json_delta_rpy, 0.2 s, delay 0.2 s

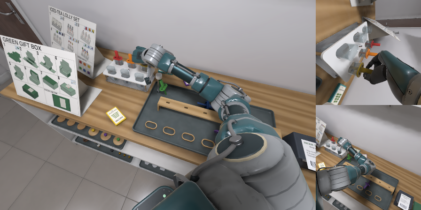R 670 -340 1006, 46 -58 -67, 78 62 0, 5, tips 15 32 124, 16 60 126, 7 45 63, -10 43 57, -22 41 51. Base. Head -34 54. Camera 113 -45 1479, 48 -33 -82, -57 -82 0

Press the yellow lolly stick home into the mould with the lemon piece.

{"arm": {"position": {"x": 0.0, "y": 0.0, "z": -2.8}, "grip": 0.00, "thumb": {"thumb_x": 0.4, "thumb_y": 2.8, "thumb_z": -0.5}, "index": {"index_x": 0.5, "index_y": -2.6, "index_z": -0.6}}}
